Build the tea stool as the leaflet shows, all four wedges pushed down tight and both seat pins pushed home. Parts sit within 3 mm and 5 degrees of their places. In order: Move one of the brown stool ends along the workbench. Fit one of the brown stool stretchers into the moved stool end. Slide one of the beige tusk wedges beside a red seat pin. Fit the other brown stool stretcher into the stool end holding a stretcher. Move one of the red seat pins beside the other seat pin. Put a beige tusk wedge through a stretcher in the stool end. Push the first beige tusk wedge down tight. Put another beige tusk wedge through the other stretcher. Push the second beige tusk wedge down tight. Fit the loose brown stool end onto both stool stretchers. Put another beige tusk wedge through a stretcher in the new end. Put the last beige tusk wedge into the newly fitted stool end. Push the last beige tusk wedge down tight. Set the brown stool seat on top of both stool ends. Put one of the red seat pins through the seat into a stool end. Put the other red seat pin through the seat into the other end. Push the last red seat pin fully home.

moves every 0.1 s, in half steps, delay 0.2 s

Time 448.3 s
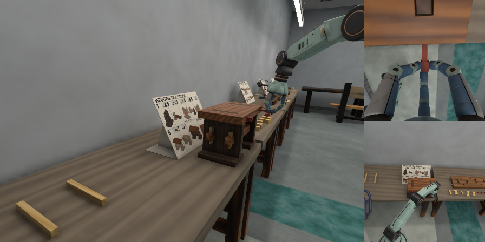C514 R615547506487599508589508544011t500486647i514509647m491505644e639463419

R490500507
Rt501506497i493492496m502500499
Rt500502499i498497499m501500500
Rt500499500i501501500m499501500
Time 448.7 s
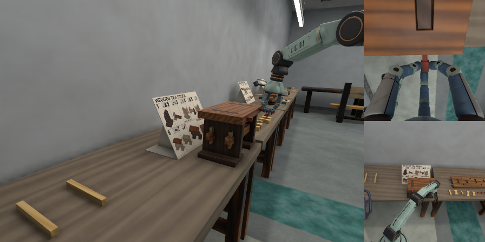C514 R612547508487599508589508545011t500486647i514509647m491505644e638465421

Rt500497500i503501500m497502500
Rt500495500i504502500m495503500
Rt500489499i509504499m490505501
Rt500491500m491505502
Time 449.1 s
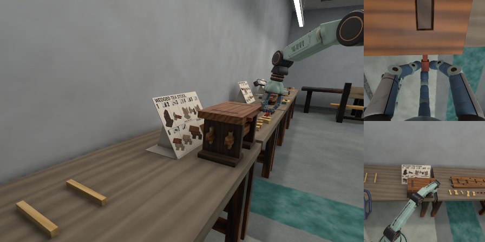C514 R612547508487599508589508545017t500483647i516511647m489507644e638465421

Rt500495500i504501500m492504502
hold
R511498495i499499500m497502501
R521498489499498498500
